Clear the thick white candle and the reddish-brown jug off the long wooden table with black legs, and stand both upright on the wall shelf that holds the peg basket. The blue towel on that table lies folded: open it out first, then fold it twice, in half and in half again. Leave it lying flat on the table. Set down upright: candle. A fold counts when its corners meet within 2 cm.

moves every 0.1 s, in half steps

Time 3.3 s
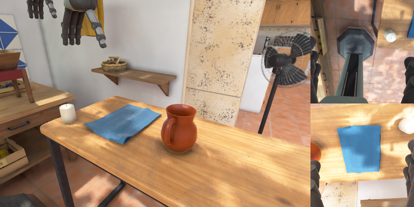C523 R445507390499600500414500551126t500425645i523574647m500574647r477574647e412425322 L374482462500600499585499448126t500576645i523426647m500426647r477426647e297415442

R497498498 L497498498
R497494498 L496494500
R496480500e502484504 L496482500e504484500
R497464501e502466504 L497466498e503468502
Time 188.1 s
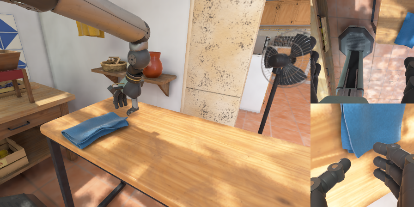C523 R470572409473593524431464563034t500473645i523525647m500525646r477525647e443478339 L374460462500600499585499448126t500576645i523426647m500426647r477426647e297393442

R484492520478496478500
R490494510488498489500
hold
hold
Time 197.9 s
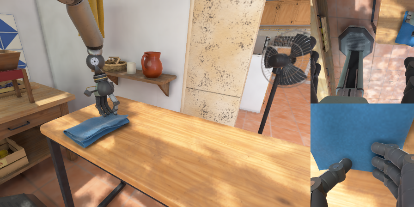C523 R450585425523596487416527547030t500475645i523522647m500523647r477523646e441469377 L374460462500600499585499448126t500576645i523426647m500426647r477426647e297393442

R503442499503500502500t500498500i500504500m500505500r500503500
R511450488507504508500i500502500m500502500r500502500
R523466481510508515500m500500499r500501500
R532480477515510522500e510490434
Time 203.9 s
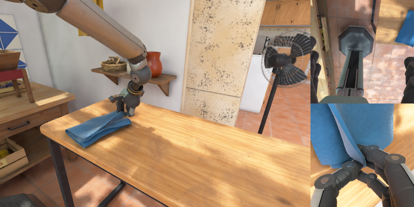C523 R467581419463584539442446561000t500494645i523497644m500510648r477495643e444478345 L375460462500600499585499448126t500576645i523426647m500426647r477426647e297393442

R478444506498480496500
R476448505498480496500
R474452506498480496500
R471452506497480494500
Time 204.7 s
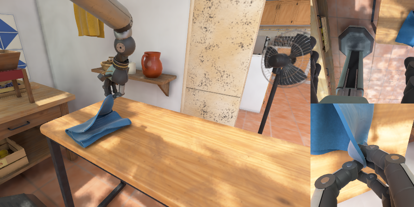C523 R454563422470593524418463543000t500495645i523497644m500510649r477495643e445467343 L374460462500600499585499448126t500576645i523426647m500426647r477426647e297393442

R455468511496482479500
R455470511496484484500
R459478511497490489500
R463486511
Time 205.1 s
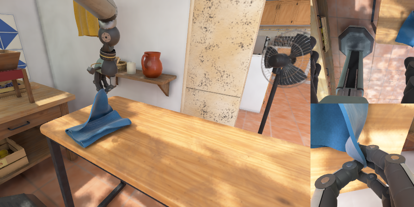C523 R445558424479596519411473536000t500495645i523497644m500510649r477495643e445464342 L374460462500600499585499448126t500576645i523426647m500426647r477426647e297393442

R478492506
hold
hold
hold
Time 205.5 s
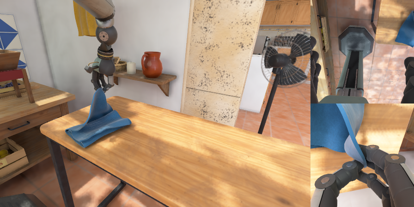C523 R444557425479596519411473536000t500495645i523497644m500510649r477495643e445464342 L374460462500600499585499448126t500576645i523426647m500426647r477426647e297393442

hold
hold
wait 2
R518500492500506507500
R540504484504512514500e500498496
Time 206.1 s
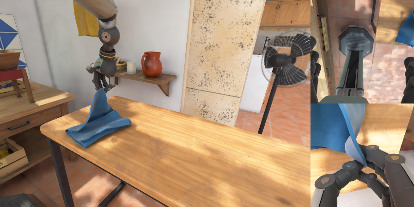C523 R445557424477595519412471537000t500495645i523497644m500510649r477495643e445465342 L374460462500600499585499448126t500576645i523426647m500426647r477426647e297393442

R550506478504516516500
R549506480504514516500
R547512479505514519500
R543514481506516517500
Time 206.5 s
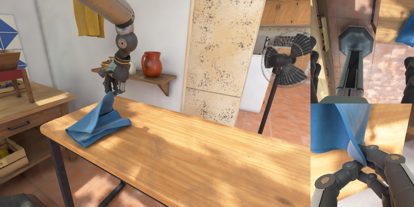C523 R457560420466590526423457546000t500495645i523497644m500510649r477495643e445465341 L374460462500600499585499448126t500576645i523426647m500426647r477426647e297393442

R542522480508516518500
R537528480512516519500
R535532479512516519500
R534534478512516519500
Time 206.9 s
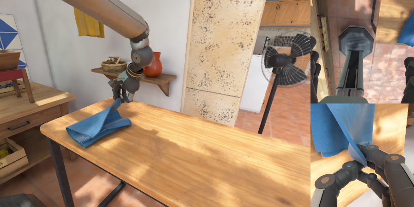C523 R466567416457582538436443551000t500495645i523497644m500510649r477495643e445470342 L374460462500600499585499448126t500576645i523426647m500426647r477426647e297393442

R532538481515516518500
R529538482515516518500
R523536484513514517500
R516534484514512515500
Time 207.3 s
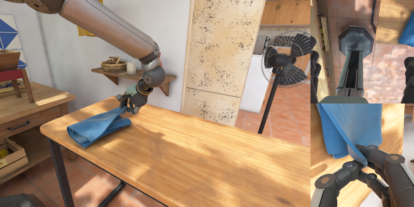C523 R472575413451571550450429551000t500495645i523496644m500510649r477495643e444478347 L374460462500600499585499448126t500576645i523426647m500426647r477426647e297393442

R512534486517510514500
R511536488518510513500
R510538490518510513500
R508534491516510512500e474576536
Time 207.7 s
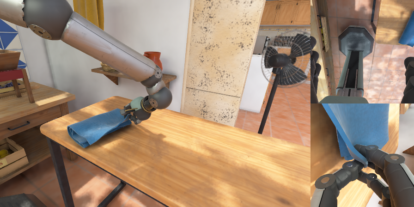C523 R475583410448558562462419544000t500495645i523496644m500510649r477495643e441491353 L374460462500600499585499448126t500576645i523426647m500426647r477426647e297393442

R501520494509506508500e483550522
Re491522511
hold
hold
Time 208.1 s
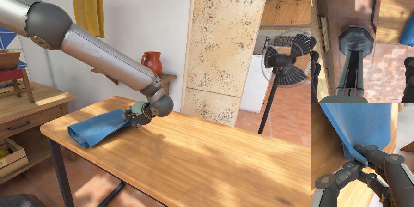C523 R476585410447555565465416542000t500495645i523496644m500510649r477495643e439497355 L374460462500600499585499448126t500576645i523426647m500426647r477426647e297393442

hold
hold
R497496498
hold
Rt500510494i500501500m500488495r500502500
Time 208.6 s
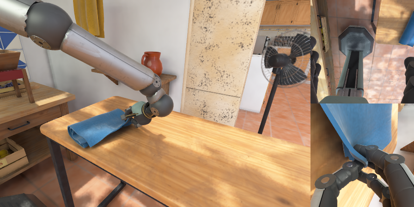C523 R476585410447555565465417543000t500495645i523496644m500510649r477495643e439497355 L374460462500600499585499448126t500576645i523426647m500426647r477426647e297393442

R495494501t500502497i500508501m500494496r500509502
R494492503t500492499i500515502m500502497r500515502
R492492502t500489500i500515502m500504498r500515502
R493492500t500488501i500513502m500504498r500514502
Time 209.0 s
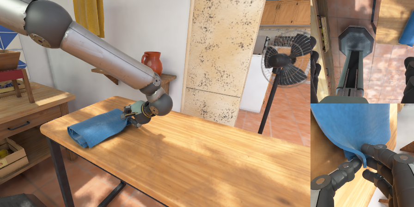C523 R475584410447555565465417543004t500490644i523507645m500512647r477506645e440496354 L374460462500600499585499448126t500576645i523426647m500426647r477426647e297393442

R495492501
R500490496t500497501i500503501m500501500r500504501
R511488485t500497500i500505500m500503500r500505500
R516484480498500499500t500497500r500504500
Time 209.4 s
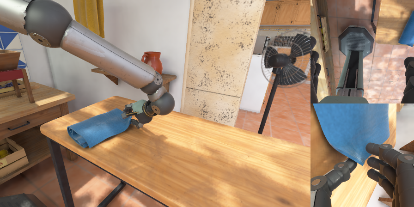C523 R477583409447555565465417543015t500483645i523514647m500515646r477514646e440496354 L374460462500600499585499448126t500576645i523426647m500426647r477426647e297393442

R514482480494498494500t500494500i500507500m500506500r500507500
R508476486488494489500t500491500i500509500m500509500r500509500
R501468491481492482500
R493464496474490478500t500495500
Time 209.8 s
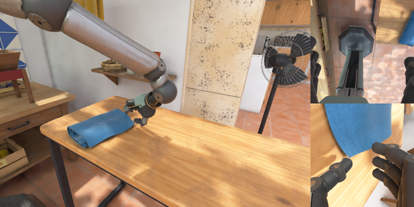C523 R480578406451567556455426549032t500475645i523524646m500524646r477524646e443487351 L375460462500600499585499448126t500576645i523426647m500426647r477426647e297393442

R488466497472488477500
R485470503474488478500
R482476508475492476500
R479482513474494473500
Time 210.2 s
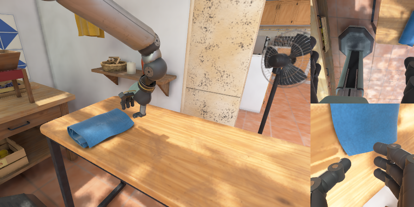C523 R477573407462584538439446558034t500474645i523525646m500525646r477525646e445473345 L374460462500600499585499448126t500576645i523426647m500426647r477426647e297393442

R477486516474492473500
R475486520473492475500
R475488523476494474500
R480490518482496480500
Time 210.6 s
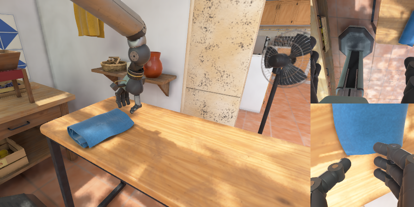C523 R473571411478595521428470563034t500474645i523525646m500525646r477525646e445467344 L374460462500600499585499448126t500576645i523426647m500426647r477426647e297393442

R489494507490498490500
hold
hold
hold
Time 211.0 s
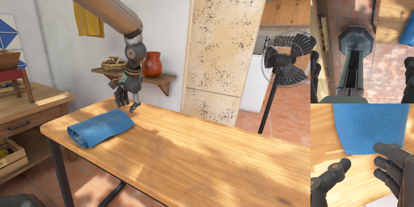C523 R472571411480596518427474563034t500474645i523525646m500525646r477525646e445466345 L375460462500600499585499448126t500576645i523426647m500426647r477426647e297393442

R466498478493498492500t500502500i500498500m500498500r500498500
R434498459487498483500t500504499m500499500r500499500
R421496449483498481500t500502500i500499500
R421496449483498481500
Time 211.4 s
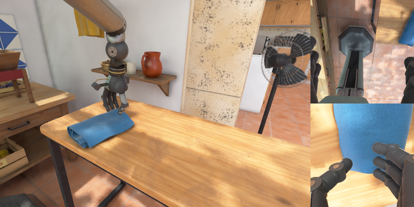C523 R460571402492599508424488564031t500476645i523524646m500524646r477524646e444465336 L374460462500600499585499448126t500576645i523426647m500426647r477426647e297393442

R422500450483496481500i500499500m500499500r500499500
R424502451483496481500
R424500451482498480500
R421500452482498480500e501498505 Le505504499
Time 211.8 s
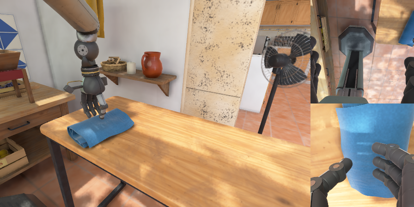C523 R444571391507600496422508563030t500476645i523523646m500524646r477523646e443466330 L374460462500600499585499448126t500576645i523426647m500426647r477426647e297393442

R420500451483496481500e507494520
R428498453485498482500e506498529
R456498472491498488500e505502524
R484500488e502502513
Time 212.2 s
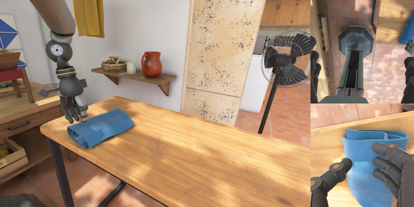C523 R433571384518598488423521560030t500476645i523523646m500523646r477523646e443466333 L374460462500600499585499448126t500576645i523426647m500426647r477426647e297393442

R497498498497500501500e500500507 Le504502500
hold
hold
R497522501
